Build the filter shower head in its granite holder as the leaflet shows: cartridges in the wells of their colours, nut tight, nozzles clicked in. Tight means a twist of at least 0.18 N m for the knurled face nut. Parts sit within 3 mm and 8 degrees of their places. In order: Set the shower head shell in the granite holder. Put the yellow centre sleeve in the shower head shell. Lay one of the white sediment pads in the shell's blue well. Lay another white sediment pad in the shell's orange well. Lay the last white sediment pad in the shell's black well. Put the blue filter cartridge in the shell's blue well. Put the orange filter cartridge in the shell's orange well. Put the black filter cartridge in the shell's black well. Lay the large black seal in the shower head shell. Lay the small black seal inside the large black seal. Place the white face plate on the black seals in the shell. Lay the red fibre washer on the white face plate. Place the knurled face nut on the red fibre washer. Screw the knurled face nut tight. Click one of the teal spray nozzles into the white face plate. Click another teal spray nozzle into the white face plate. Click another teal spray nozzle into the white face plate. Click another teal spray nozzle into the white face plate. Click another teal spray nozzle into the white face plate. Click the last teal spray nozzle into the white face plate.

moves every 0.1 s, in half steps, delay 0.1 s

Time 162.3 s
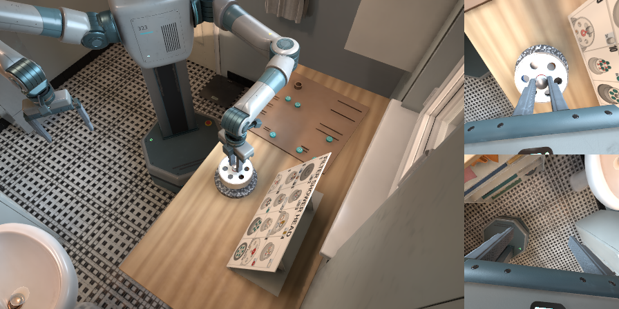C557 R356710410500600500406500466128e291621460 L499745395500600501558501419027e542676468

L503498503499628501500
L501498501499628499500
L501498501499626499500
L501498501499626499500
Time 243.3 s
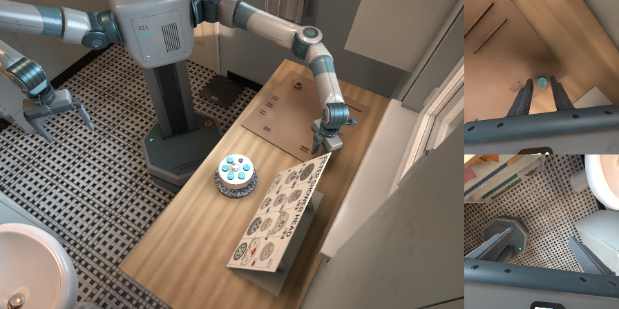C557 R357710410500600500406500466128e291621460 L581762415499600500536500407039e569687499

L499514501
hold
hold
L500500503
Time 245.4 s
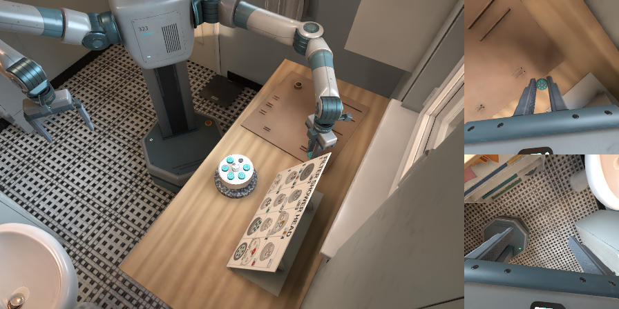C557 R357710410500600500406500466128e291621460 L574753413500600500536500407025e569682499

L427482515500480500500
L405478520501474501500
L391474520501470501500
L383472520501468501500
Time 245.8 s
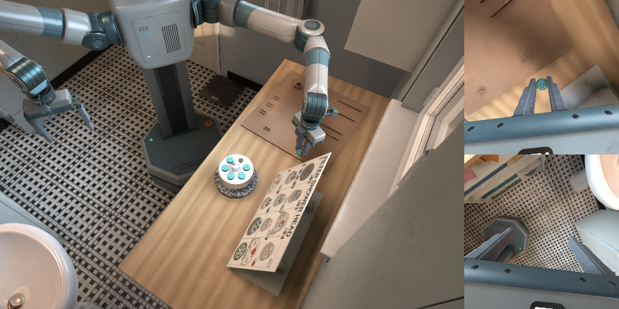C557 R357710410500600500406500466128e291621461 L561750415500600500548499412025e570681500

L380472514501468501500
L378472507501468501500
L380472494501466501500
L382472483500466503500
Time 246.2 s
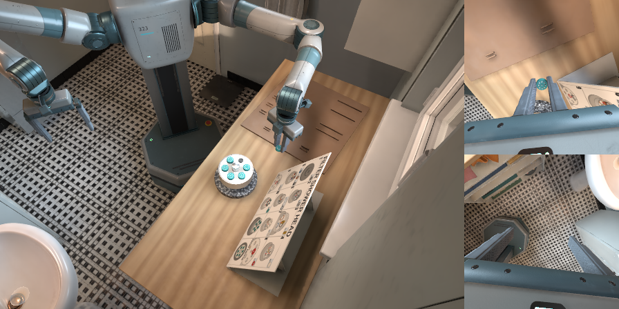C557 R357710410500600500406500466128e291621460 L539746417501600500564500424025e569679498

L384472470499466501500
L386474465500468500500e445484427
L391480460500468500500e441484429
Re503496494 L399488463500470500500
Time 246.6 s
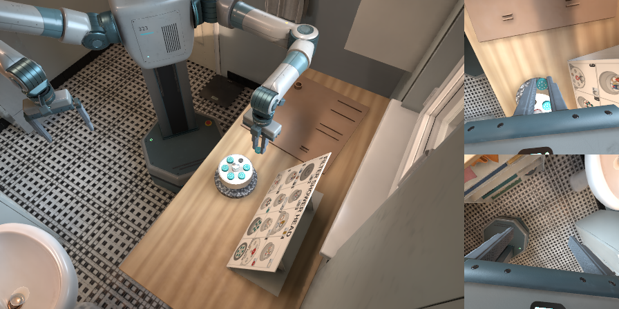C557 R357710410500600500406500466128e291621460 L519741411500600500579500439025e561677487

L419502471499476501500
L443510478499482501500
L470516490
L489512497499494501500
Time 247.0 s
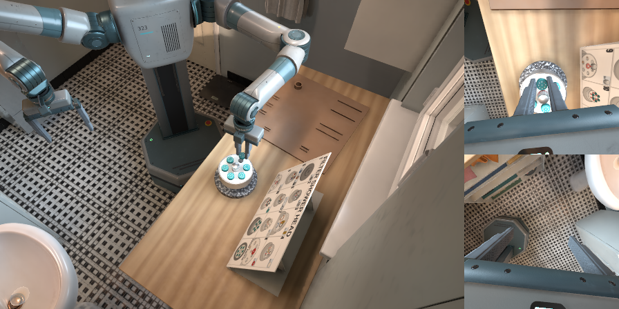C557 R356710410500600500406500466128e291621460 L505742406500600500587500451025e552675477

hold
hold
hold
hold
hold
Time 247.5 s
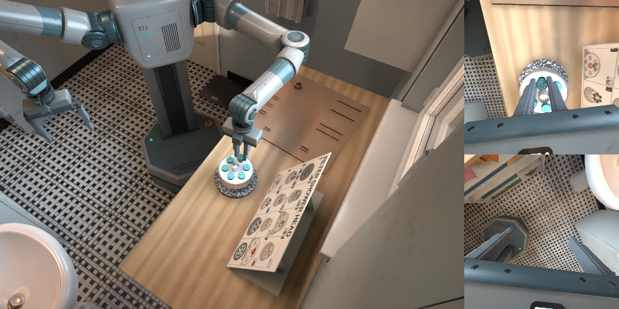C557 R356710410500600500406500466128e291621460 L504743405500600500588500452025e552676477

hold
hold
L501500504
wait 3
L501506501501502499500
L501512501
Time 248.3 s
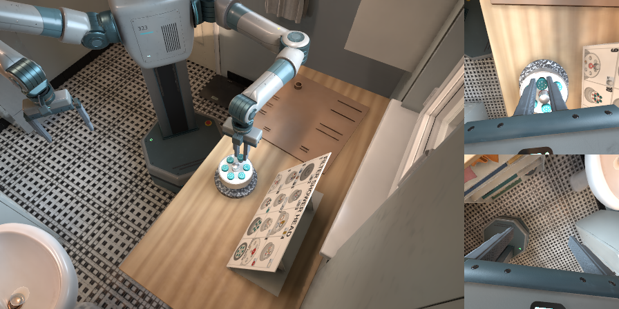C557 R356710410500600500406500466128e291621460 L504743406500600500588500452025e552676477

L501516501
L501514501
L503514503
L503514503
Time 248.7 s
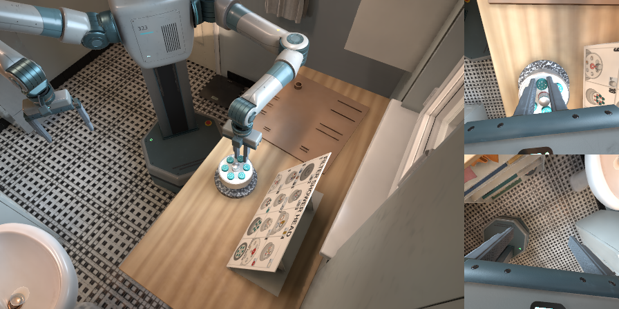C557 R356710410500600500406500466128e291621460 L504746405500600501587500451025e551677476

L501514501
L501516501
hold
hold
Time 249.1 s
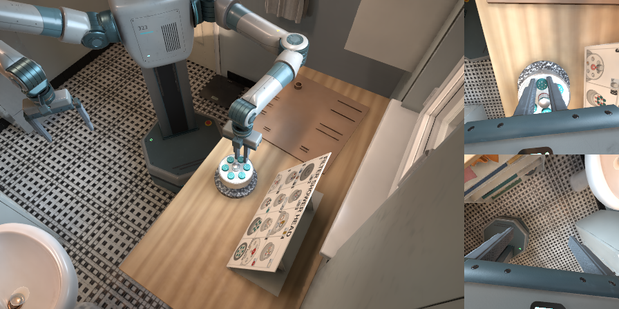C557 R356710410500600500406500466128e291621460 L505748406500600501587500451025e551678476

L500500500
L499494501
L499492501
hold
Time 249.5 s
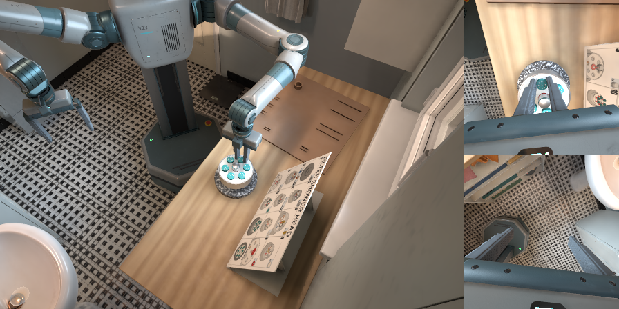C557 R357711410500600500406500466128e291621460 L504747405500600501587500451025e551678476

hold
hold
hold
L503496503
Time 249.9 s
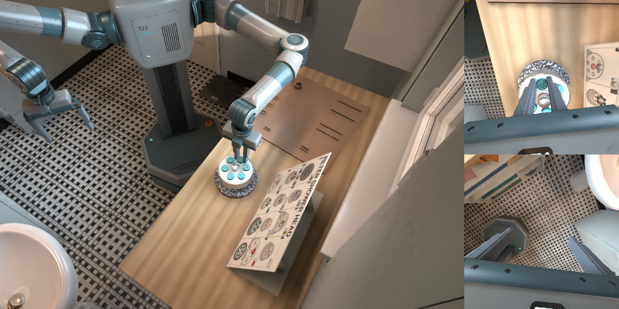C557 R356710410500600500406500466128e291621460 L504747405500600501587500451025e551678476

L503496503500500500515
L503496503500500500507
L500494503
L497478497
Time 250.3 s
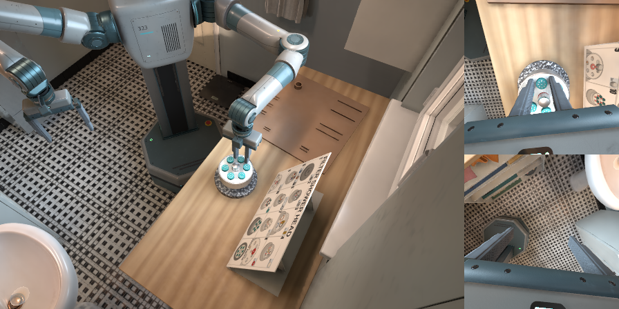C557 R356710410500600500406500466128e291621460 L504747405500600501587500451032e551678476

L493458487
L483436469
L473424454
L465416438
